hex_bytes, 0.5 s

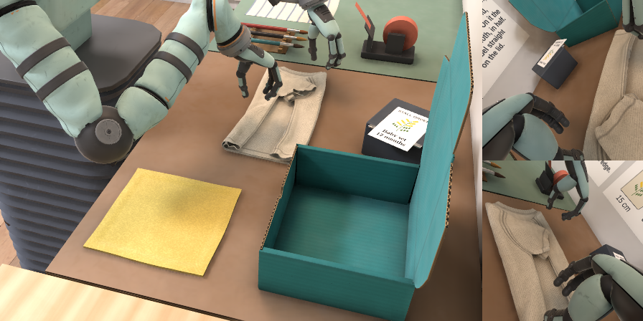R 30 570 915, -7 100 -1, 99 7 16, 30, tips 10 18 104, 21 61 105, 2 61 107. L 175 570 1043, -1 100 1, -65 -1 76, 33, tips 13 -17 105, 18 -62 105, 4 -62 105. Base. Camera 642, 0 63 78, 100 0 0

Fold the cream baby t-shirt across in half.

B5695E7AF74F7E348398080980E7FE7ED7F88028037F37F471D89C7D483A7E9B8A982800800800800800800800800800800800800
